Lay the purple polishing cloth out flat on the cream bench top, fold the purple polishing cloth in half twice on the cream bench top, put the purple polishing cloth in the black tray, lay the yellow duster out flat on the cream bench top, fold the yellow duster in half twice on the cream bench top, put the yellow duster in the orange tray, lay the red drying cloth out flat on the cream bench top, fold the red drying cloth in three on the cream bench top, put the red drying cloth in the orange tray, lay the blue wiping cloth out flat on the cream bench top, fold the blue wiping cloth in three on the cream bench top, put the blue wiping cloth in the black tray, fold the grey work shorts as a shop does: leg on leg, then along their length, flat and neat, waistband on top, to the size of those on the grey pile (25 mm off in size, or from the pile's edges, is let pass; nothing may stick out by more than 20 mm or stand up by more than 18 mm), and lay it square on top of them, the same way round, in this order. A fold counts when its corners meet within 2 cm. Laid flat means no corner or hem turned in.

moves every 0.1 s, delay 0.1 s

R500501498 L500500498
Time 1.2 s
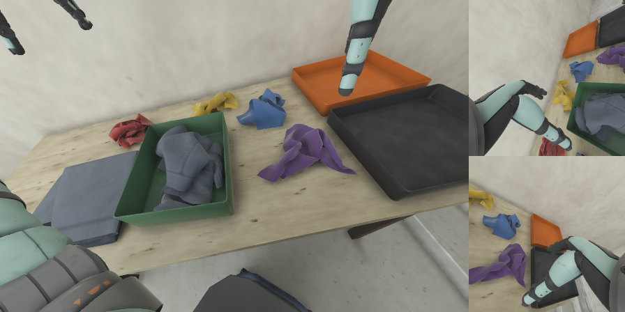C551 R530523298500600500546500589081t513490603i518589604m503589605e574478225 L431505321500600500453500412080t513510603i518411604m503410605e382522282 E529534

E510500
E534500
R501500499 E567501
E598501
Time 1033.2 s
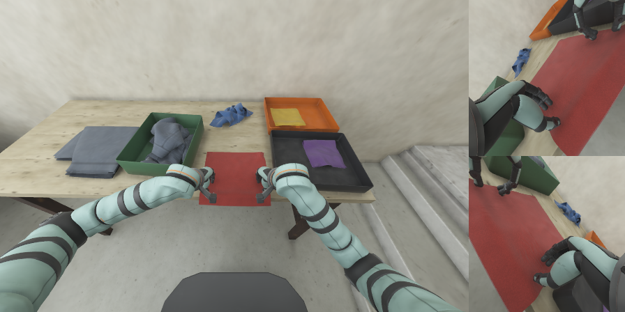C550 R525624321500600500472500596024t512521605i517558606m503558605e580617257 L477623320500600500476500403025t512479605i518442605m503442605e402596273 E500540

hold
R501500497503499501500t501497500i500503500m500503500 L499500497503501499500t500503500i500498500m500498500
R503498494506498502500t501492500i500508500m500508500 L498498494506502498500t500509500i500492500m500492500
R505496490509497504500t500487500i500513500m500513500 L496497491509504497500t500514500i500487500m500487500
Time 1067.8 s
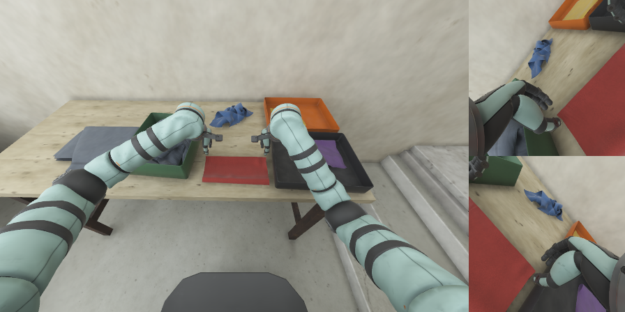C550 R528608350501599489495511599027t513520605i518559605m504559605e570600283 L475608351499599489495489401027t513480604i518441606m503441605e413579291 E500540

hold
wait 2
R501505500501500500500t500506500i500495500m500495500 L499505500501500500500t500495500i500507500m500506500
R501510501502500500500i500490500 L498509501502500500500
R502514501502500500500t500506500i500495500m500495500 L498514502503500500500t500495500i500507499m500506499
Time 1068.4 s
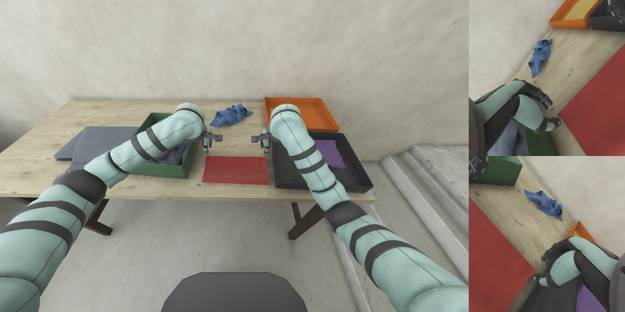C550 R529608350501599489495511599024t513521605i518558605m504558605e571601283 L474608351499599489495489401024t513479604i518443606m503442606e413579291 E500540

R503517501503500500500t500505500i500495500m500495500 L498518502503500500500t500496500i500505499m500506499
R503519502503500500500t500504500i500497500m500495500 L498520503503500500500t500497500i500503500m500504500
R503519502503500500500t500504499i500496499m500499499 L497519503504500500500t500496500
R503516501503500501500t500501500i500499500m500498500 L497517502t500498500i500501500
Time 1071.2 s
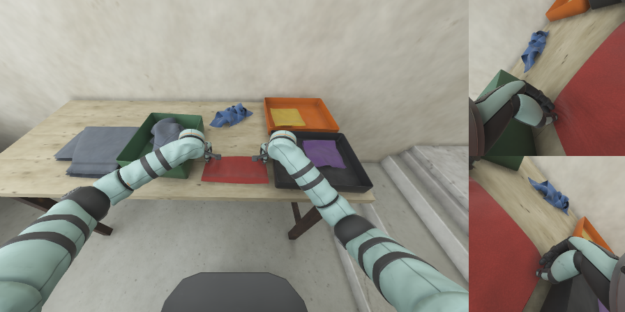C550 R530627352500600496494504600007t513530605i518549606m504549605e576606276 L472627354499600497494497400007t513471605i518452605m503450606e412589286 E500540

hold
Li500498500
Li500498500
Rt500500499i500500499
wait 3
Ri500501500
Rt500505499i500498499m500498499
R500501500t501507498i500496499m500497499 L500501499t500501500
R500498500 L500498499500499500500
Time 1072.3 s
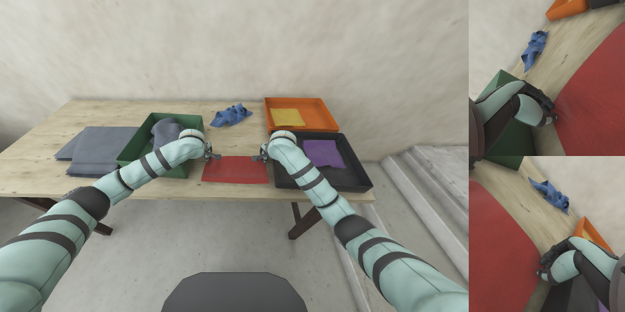C550 R530627352500600496494504600004t513531604i518548604m504548605e576606276 L472627354499600497494497400007t513470604i518451605m503450606e412589286 E500540

R500494499500501500500 L500494499
R500489498 L500489499
R499486497501499499500t499494502i500503501m500503501 L501486497i500501500
R497487493501497499500 L502488493501502500500t500499500i500501500
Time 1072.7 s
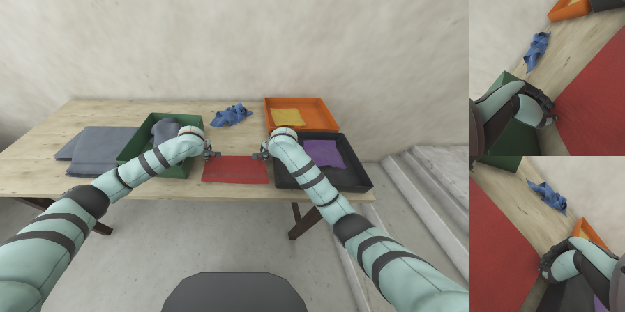C550 R530623352500600496494504600000t513535602i518546604m504546604e576606276 L472623353500600497495497400008t513471604i518450605m503450606e412588286 E500540

R501506500500501501500i500503501 L499506500500500500500
hold
hold
hold
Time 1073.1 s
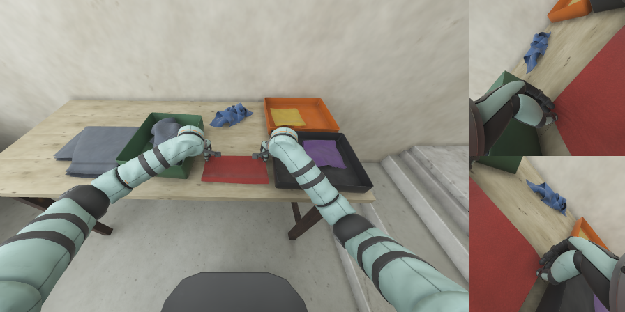C550 R530624352500600496495504600007t513530604i518549605m504549605e576606276 L472623353499600497495496400007t513470604i518451605m503450606e412588286 E500540

hold
R500497496t500497500i500503500m500503500 L501498497501500500500t500503500i500497500m500497500
R499495494502499499500 L501495494502501500500
R498492492503499499500 L502491492503501500500
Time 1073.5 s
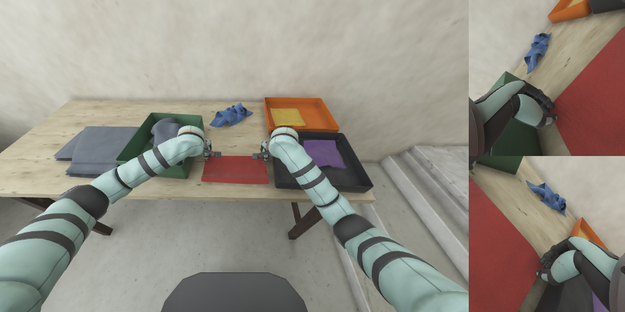C550 R530623351500600497494503600010t512528604i518551605m504550605e576606276 L472623353499600498495498400010t513472604i518450605m503449605e412588286 E500540

R498490490504499500500 L503488490504501499500
R497491488504499500500 L503490487504501499500
R496493487502499500500 L503494486503501500500
R495496486 L504497485
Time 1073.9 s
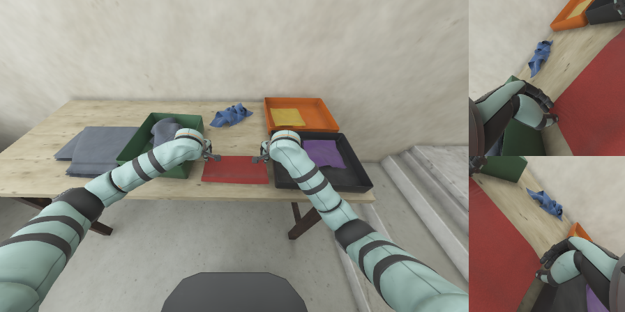C550 R529619347501600502493498600012t512527604i518552605m504552605e577608274 L474618348500600503493503400013t513473604i518448605m503448606e409588285 E500540

R495498486 L505499485
R495498485500500500500 L506500484
R494498484 L506500485
R495499486 L505500488
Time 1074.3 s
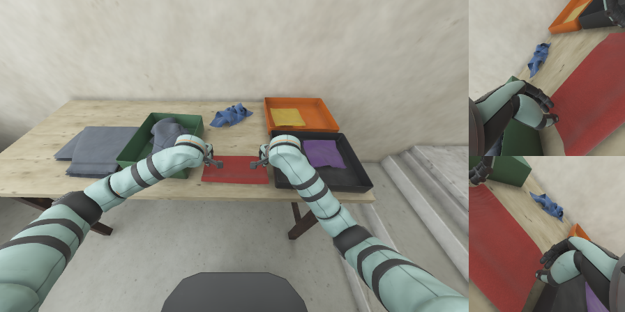C550 R526617340500600503492497600012t512527604i518552605m504552605e575611270 L476617341500600504493504400013t513473604i518448605m503448606e408590283 E500540

R497500490 L503500491
L501500495
hold
hold
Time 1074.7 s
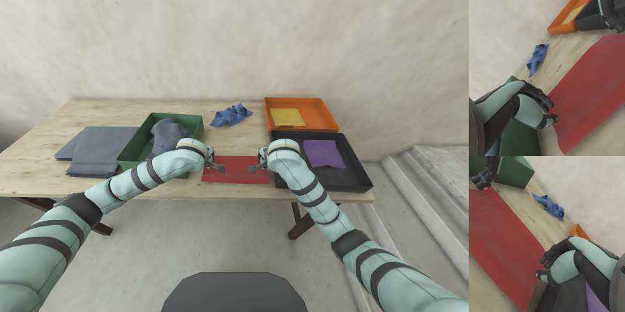C550 R526617337500600503492497600012t512527604i518552605m504552605e574612269 L477617339500600504493504400013t513473604i518448605m503448606e409591283 E500540

hold
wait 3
R500508499 L500507500
R500515499 L499514500
R501517498501500500500 L499516499
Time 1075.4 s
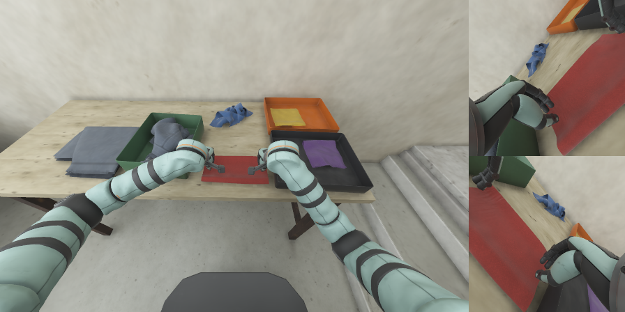C550 R526619337500600502492498600012t512527604i518552605m504552605e574612269 L477619339500600504493504400013t513473604i518448605m503447606e409591282 E500540

R501516497 L500515499500499500500
R500514498 L500513500
R499510499 L500510500
R499505500 L500506499
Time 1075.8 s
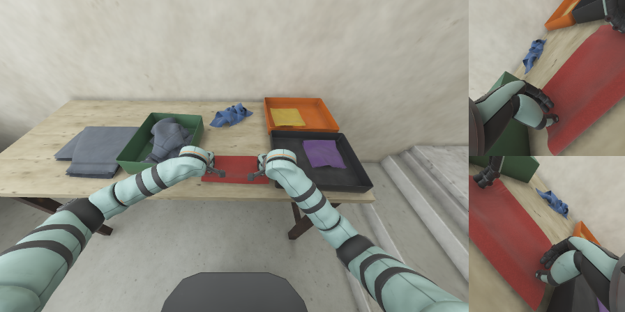C550 R526626337501600503492497600012t512527604i518552605m504552605e577613266 L477625340500600504494504400013t513473604i518448605m503447606e409594280 E500540

R500502500
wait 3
R500501499 L500501499
R500502499 L500502499
hold
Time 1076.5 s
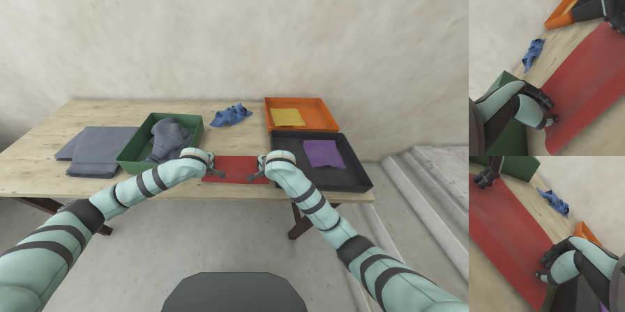C550 R525626337500600503492497600012t512527604i518552605m504552605e577613265 L477626339500600504494504400013t513473604i518448605m503447606e409594280 E500540

R500502499 L500502499
hold
hold
L500501500
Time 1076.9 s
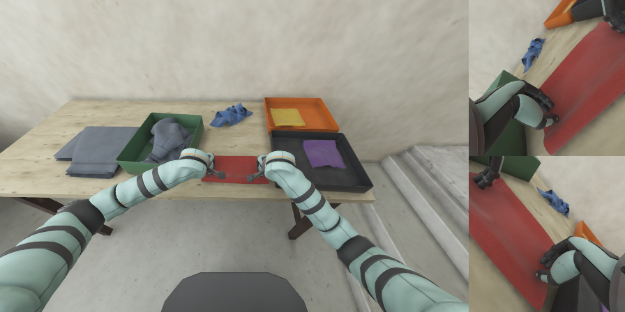C550 R526627337500600503492497600012t512527604i518552605m504552605e577613265 L477626339500600504494504400013t513473604i518448605m503448606e409594280 E500540

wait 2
Rt500499501 L500501499
R500502497m500501500 L500501496
R500502494t501499501 L500501493
R500502491 L500502490t500501500
R500502488t501497500 L500502488
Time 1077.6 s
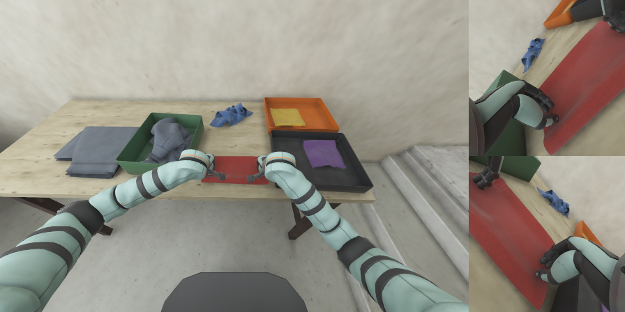C550 R525627336500600503492497600012t513528604i518552605m504553605e577614265 L477627338500600504493504400013t513473604i518448605m503447606e409595279 E500540

R500502487 L500501487
R500502487m500499500 L499502486
R500502487t500496501 L500502486m500501499
R500502488 L500502487
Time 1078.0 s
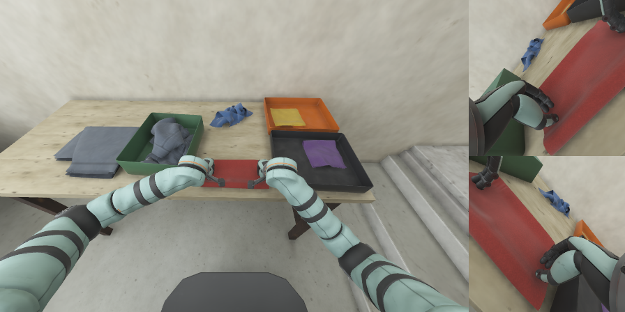C550 R526627331500600503492497600012t513528604i518552605m504553605e577616261 L477627333500600504494504400013t513473604i518448605m503447605e407596277 E500540

R500502488 L500502487t500502501
R500502487 L499502486
R500503487t499497501 L500502486
R500502487500500501500 L500502486m500500501
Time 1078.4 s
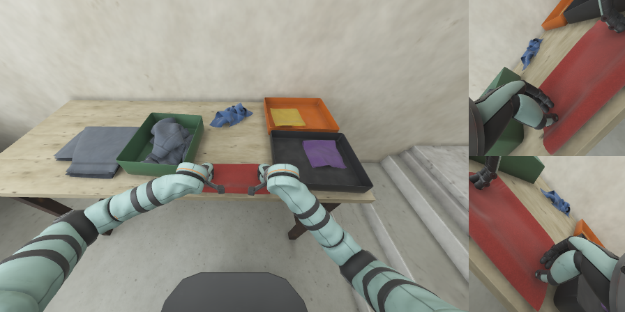C550 R525627326500600503492497600013t513527604i518552605m504552605e577617258 L477627327500600504493504400011t513472604i518448605m503448605e406598274 E500540

R500502487 L500502486500501500500t500504501
R500503487 L500502487
R500503487t500496500 L500503487
R500502488 L500503486t500505501m500499500
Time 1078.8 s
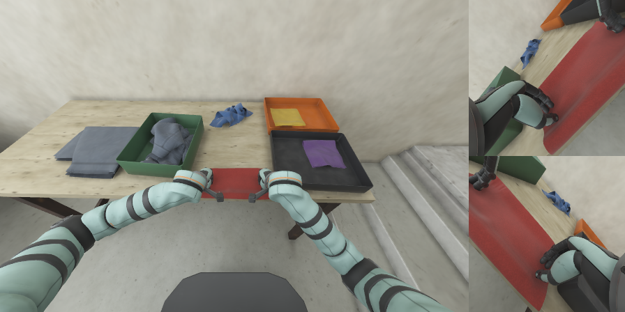C550 R525627321499600504492496600012t512527605i518552605m504552605e578619254 L476627322500600504493504400011t513472604i518448605m503448605e405600272 E500540

R500502490m500501500 L500502488
R501502493t500496501 L500502492
R500502496 L500503495t500505500
R500502498t501501500i500499500m500499500
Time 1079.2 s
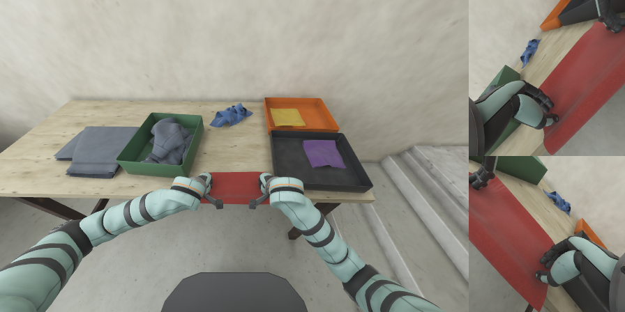C550 R525627317499600503492496600014t512526604i518552605m504552605e578620251 L476627317500600504493504400012t513473605i518448605m503448605e405601270 E500540

Rt501507498i500497499m500498499
Rt501508498i499496499m500497499
R500502499 Lm500499500
Lt500505501
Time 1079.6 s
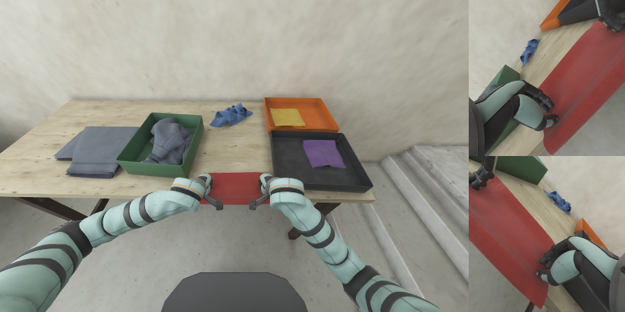C550 R525627317499600503492497600007t513530603i518549604m504551604e577620250 L476627317500600504493504400013t513474604i518448605m503448605e405602270 E500540

Rt500501500i500499500 Lt500498500i500503499m500501500
R500497498501499500500t500498501i501501501m500500501 L500498498501501500500t501494499i499505499m500502500
R500488496503498500500t500497501 L500489497503502500500
R500483496504497499500t499494502i500504501m500503501 L500484497504503500500t500502501i500497501m500499501
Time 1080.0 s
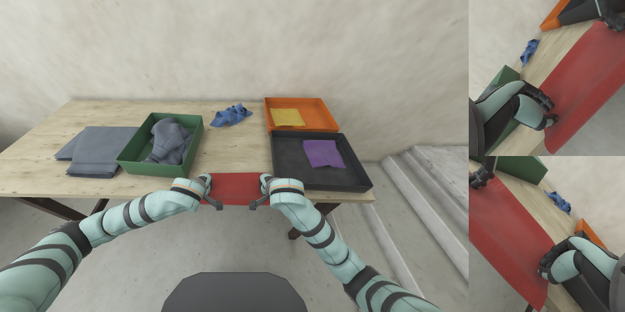C550 R525626316499600504492496600004t513533603i517548604m504550604e578620250 L476626317500600504492504400009t513472604i518451605m503449605e404602269 E500540

R500490497503498499500 L501490497503502500500
R500504499499501500500t500496501m500502500 L500503500499499500500m500498500
Ri500501500
L500503500500500500500
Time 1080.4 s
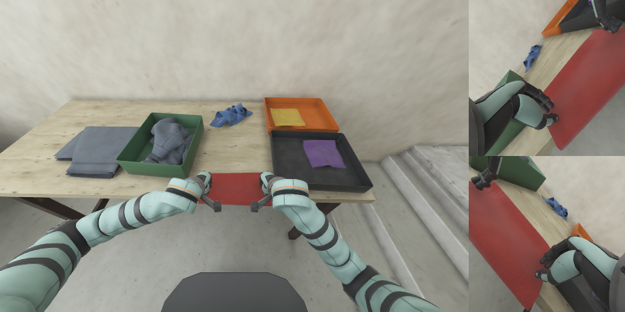C550 R525623316500600507490493599012t512527605i517552605m504552605e577620250 L476623316500600507490507401012t513473604i518448605m503448605e404601270 E500540

hold
hold
R501499498504498501500t500497500i500502500m500502500 L500499497503501499500t500502500i500498500m500498500
R501497496507497502500t500492500i500508500m500508500 L500497495506503499500t500508500i500492500m500492500
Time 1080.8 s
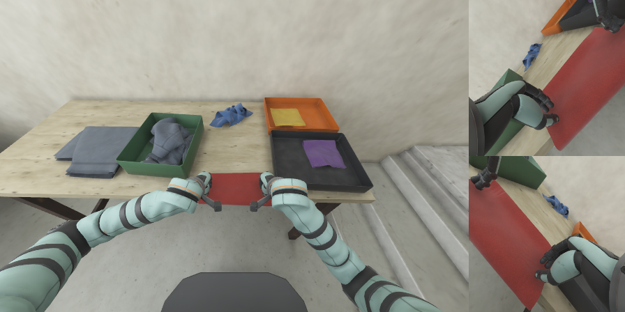C550 R525623316500600506490494599013t513526605i517552605m504552605e577621250 L476623316500600507490507401013t513474605i518448606m503448605e404601270 E500540

R501495493510495502500t500487500i500513500m500513500 L499495493510505498500t500513500i500487500m500487500
R501494492513494503500t500484500i500517500m500516500 L499495491513506497500t500517500i500484500m500484500
R500494491514493503500t500483500i500517500m500517500 L499494491514507497500t500517500i500483500m500483500
R500494491514493503500 L499494491514507497500
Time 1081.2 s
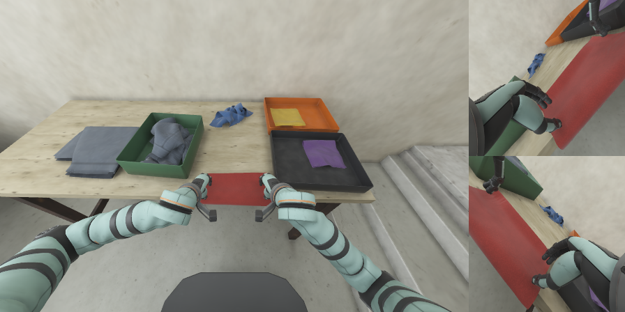C550 R526621314496598521484479596038t513514605i518565605m503565605e586619247 L476621314504598521484522404038t513486605i518435606m503435605e399600266 E500540

R501495491514493503500m500506500 L499494491514507497500m500494500
R501495491514493503500e529487487 L499494491514507497500e482490490
R500497491514493504500 L498496491514506496500
R500501490514493505500 L498499490514506496500
